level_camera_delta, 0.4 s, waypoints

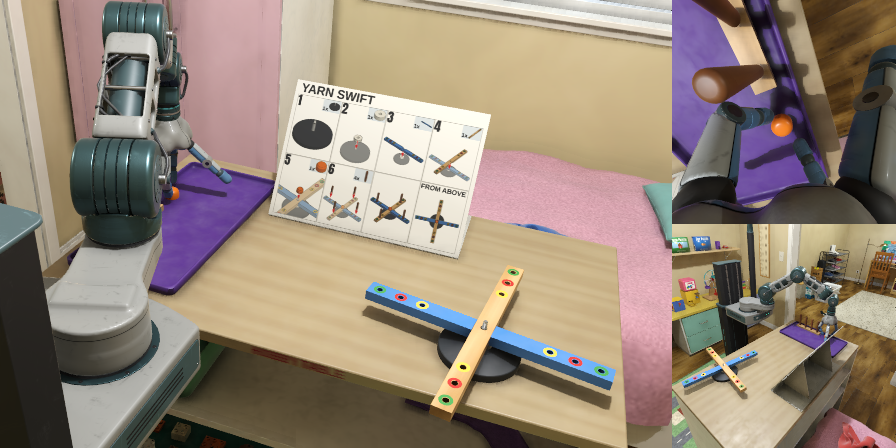R -313 733 1351, 0 100 0, -7 0 100, 44, tips 0 -32 158, 124 0 138, 0 31 158, -124 0 138. Base. Camera 773, 4 51 86, 100 -7 0

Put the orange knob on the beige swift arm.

R498510500500500500499i500500499m500500500r500500499 B500500500
